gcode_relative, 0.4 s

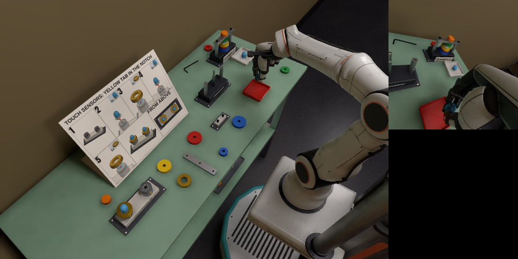R 417 -299 950, 0 2 -100, 61 -80 -1, 15, tips 21 46 176, 34 82 178, 9 82 178, -14 61 80, -31 59 73. Camera 134 556 1749, 35 -47 -81, -82 -57 -2

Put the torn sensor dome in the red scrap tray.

G91 G1 X-4.9 Y-2.3 Z-15.0 A0.0 B0.0 C-1.9 S0.4
